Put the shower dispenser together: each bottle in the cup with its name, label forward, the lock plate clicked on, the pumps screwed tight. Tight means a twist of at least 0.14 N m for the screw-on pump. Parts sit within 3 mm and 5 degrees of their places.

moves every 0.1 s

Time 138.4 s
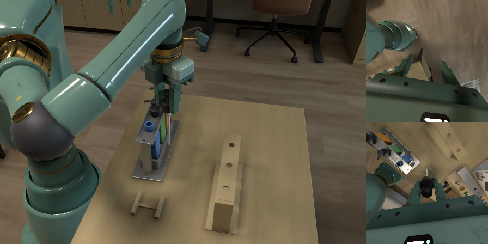C541 R490617395498600502579503439031e445589348 L445623547493599507570500572068e396555591

R487498516500450500500e500491502
R487497517500450500500
R488498518500450500500
R489499518501450500500
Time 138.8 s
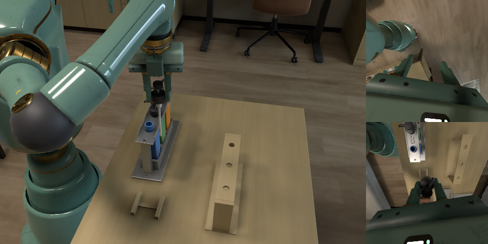C541 R487616404498600500598502517031e446586350 L445623547493599507570500572068e396555591

R490499519501450500500
R490499519500450501500
R490499520500451501500
R491500521501450500500
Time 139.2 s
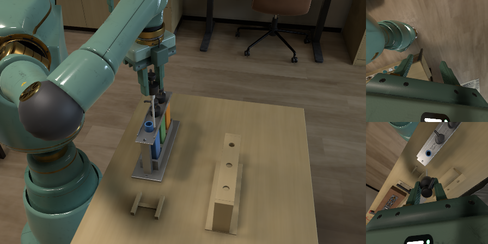C541 R484616414497600499561503579031e449582353 L445623547493599507570500572068e396555591

R491500521501451500500e506488509
R492500520501453500500
R492502519501456500500
R493505517500460500500
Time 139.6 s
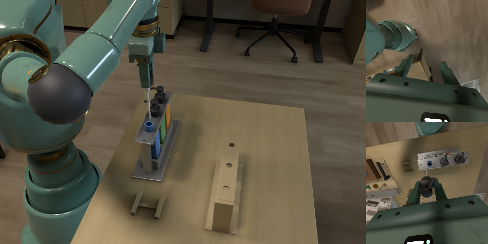C541 R481617424499600498503502600031e452578357 L445623547493599507570500572068e396555591

R495510512500473500500
R498512506501486500500
R499509501501494500500
hold
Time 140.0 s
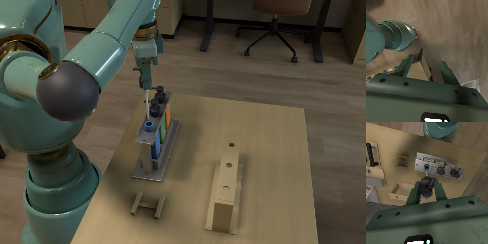C541 R478621430499600498468501595031e454578358 L445623547493599507570500572068e396555591

R499500500
hold
hold
hold
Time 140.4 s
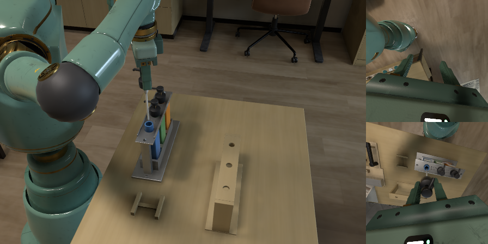C541 R478621430499600498468501595031e454579358 L445623547493599507570500572068e396555591

R499505500499500500500
R499510501
R499514502
R500516501500500499500
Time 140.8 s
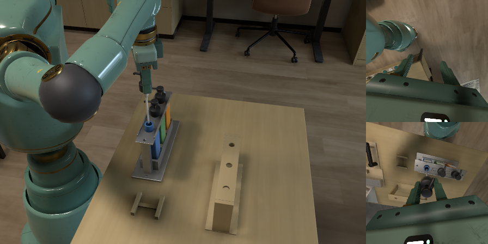C541 R478625430499600497468502595031e455580359 L445623547493599507570500572068e396555591

R499522500500497499500
R498529500500494500500
R499534500500492500500
R501535500500491500500
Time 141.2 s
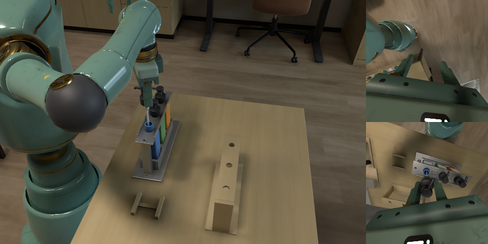C541 R478637430500600497462503592031e457585358 L445623547493599507570500572068e396555591

R500532499500492500500
R499527499501493500500
R499520499501494500500
R500515499500496500500
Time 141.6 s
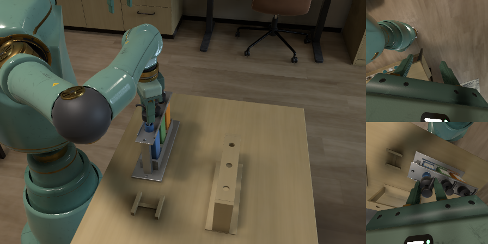C541 R477648430500600497452502588031e458590357 L445623547493599507570500572068e396555591

R500507500500498500500
R499502500
hold
hold
